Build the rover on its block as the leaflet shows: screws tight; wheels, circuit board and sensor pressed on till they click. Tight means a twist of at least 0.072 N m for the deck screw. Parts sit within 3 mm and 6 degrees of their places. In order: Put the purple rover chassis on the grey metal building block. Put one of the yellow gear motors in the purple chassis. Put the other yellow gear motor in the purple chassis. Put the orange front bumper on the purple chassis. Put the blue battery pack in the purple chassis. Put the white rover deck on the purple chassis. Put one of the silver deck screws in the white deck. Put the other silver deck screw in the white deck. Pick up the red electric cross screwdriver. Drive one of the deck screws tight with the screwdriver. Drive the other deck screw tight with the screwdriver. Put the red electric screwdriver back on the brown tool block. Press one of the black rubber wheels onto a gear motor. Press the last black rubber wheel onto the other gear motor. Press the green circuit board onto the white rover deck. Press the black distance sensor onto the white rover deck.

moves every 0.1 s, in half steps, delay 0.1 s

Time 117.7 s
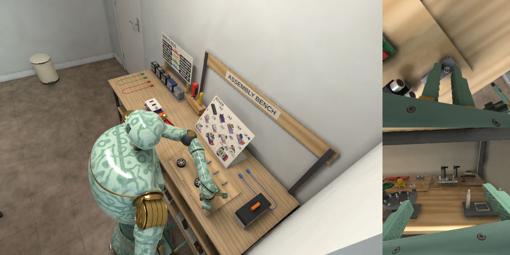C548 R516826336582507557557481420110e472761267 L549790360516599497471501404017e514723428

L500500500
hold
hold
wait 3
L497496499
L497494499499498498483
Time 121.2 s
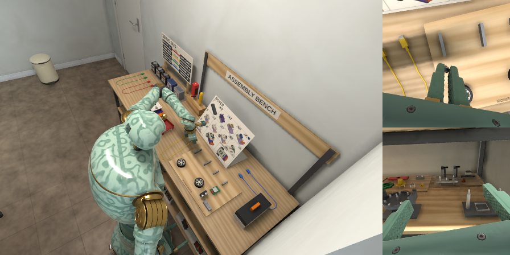C548 R516826336582507557558481420110e472761267 L524762457527596509517504402008e459704506

L449500606506484504500
L449502606505484502500
L449502604505484502500
L449500604506486504500
L450498603504486505500
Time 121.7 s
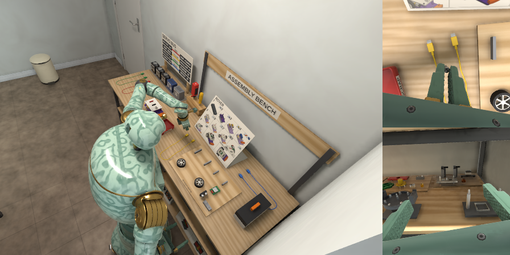C548 R516826336582507557558481420110e472761267 L510762485522596517531509405008e433703508

L450500601504484505500
L450500601503484503500
L450500601501486504500
L448500602499486503500
L447500600499486503500
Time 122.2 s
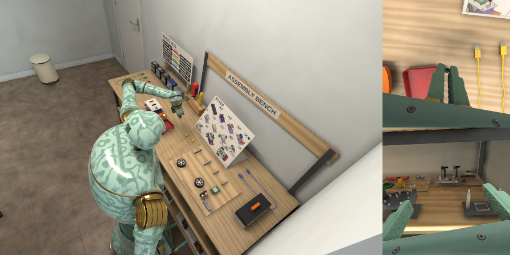C548 R516826336582507557558481420110e472761267 L497763513517597520543511410008e416702505

L446500598499486503500
L446502597499486503500e471502492
L443504596496486501500e476504492
L442504594496488500500e483504494
L440504593496488500500e488500496
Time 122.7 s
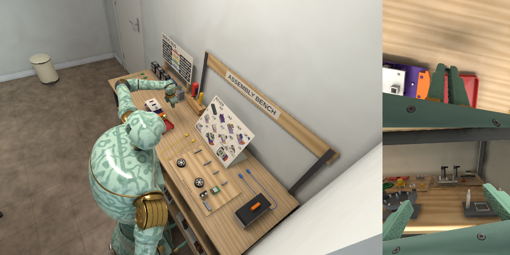C548 R516826336582507557557481420110e472761266 L483763539513598518553509416008e408702502

L435506590496486500500e490500497
L430508585496486500500e493502498
L426514581496488500500e496502500
L422516576495488498500e498502501
L419520568495486498500e503502501
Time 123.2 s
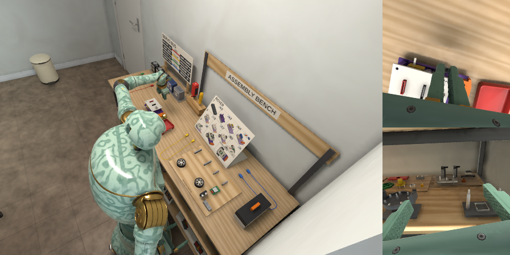C548 R516826336582507557558481420110e472761267 L464767562512598514563503422008e407702502

L423528560497488499500e510502503
L432534552499490498500e515504505
L456536535500492500500
L479534517
L493522505
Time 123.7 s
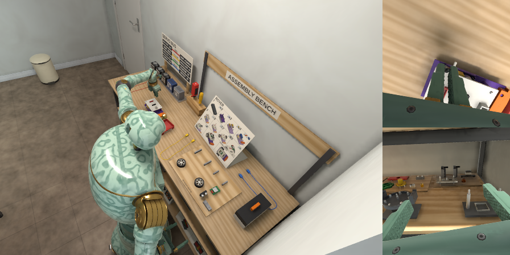C548 R516826336582507557557481420110e472761267 L449775573512599512569501428008e411703503

hold
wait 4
L502498499
hold
L502500499
hold
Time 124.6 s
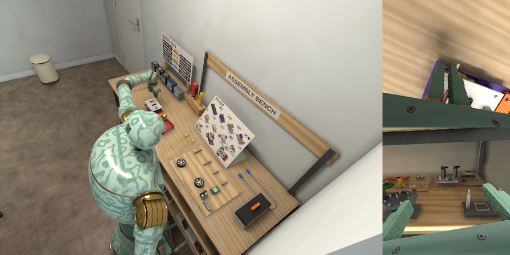C548 R516826336582507557557481420110e472761267 L449776573512599513569501428008e411703504

hold
hold
L488494492499498496500
L477492485495498493500
L477494485495498493500
L486500491496500495500
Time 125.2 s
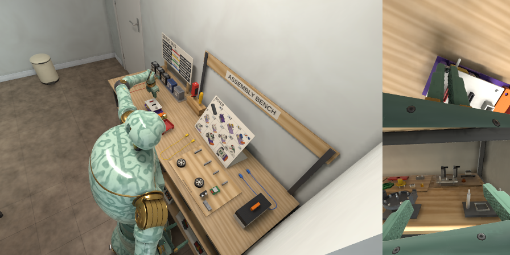C548 R516826336582507557557481420110e472761267 L446775571515598511570497428008e407703502

L491502495499500496500
hold
hold
hold
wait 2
L501502502497500499500
